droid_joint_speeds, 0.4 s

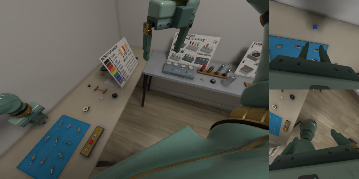R joints 130 54 -88 118 -107 135 -161, 341 -230 462, 0 0 -100, 0 -100 0, 110. L joints 86 51 -107 78 104 -75 98, 528 382 86, 8 8 -99, 71 -70 0, 34. Torso joints 376. Base. Camera 123 -32 608, 58 -26 -77, -41 -91 0

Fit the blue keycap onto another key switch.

[0.00, 0.00, 0.00, 0.00, 0.00, 0.00, 0.00, 0.00, -0.22, -0.31, 0.09, -0.91, 0.22, 0.07, -0.05, 0.69, 0.000, 0.000, 0.000, 0.000]
